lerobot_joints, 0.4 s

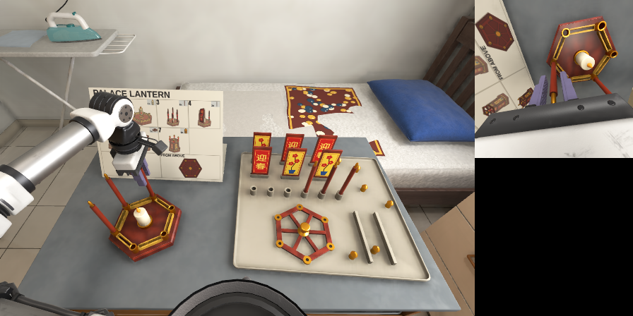R joints -86 96 91 107 85 88 69, 650 260 137, 0 1 -100, -100 0 0, 26. Torso joints 634. Base. Head 0 47. Camera 250 0 645, 68 0 -73, 0 -100 0
{"j1.pos": -85.8, "j2.pos": 96.2, "j3.pos": 90.7, "j4.pos": 106.8, "j5.pos": 84.6, "j6.pos": 87.7, "j7.pos": 69.2, "grip.pos": 24, "t1.pos": 633.9, "forward.pos": 0.0, "left.pos": 0.0, "turn_left.pos": 0.0, "pan.pos": 0.1, "tilt.pos": 47.1}

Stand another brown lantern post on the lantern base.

{"j1.pos": -85.9, "j2.pos": 99.4, "j3.pos": 86.6, "j4.pos": 105.9, "j5.pos": 80.3, "j6.pos": 90.9, "j7.pos": 69.7, "grip.pos": 24, "t1.pos": 634.0, "forward.pos": -0.1, "left.pos": 0.0, "turn_left.pos": 0.0, "pan.pos": 0.0, "tilt.pos": 47.1}
